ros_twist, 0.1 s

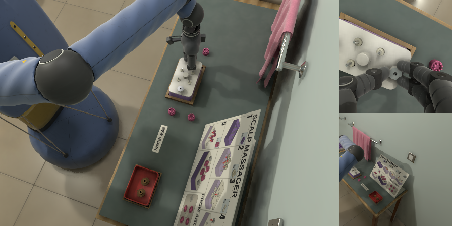R 658 328 86, 0 0 -100, -52 86 0, 11, tips 0 -21 176, 15 11 177, -15 13 178. Camera 942 -239 1114, -23 30 -93, 87 48 -5

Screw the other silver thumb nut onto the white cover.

twist: {linear: {x: -0.001, y: 0.001, z: 0.000}, angular: {x: 0.02, y: 0.00, z: -1.37}}
gripper: {position: 0.000}
thumb: {thumb_x: 0.000, thumb_y: 0.000, thumb_z: 0.000}
index: {index_x: 0.000, index_y: 0.000, index_z: 0.000}
middle: {middle_x: 0.000, middle_y: 0.000, middle_z: 0.000}
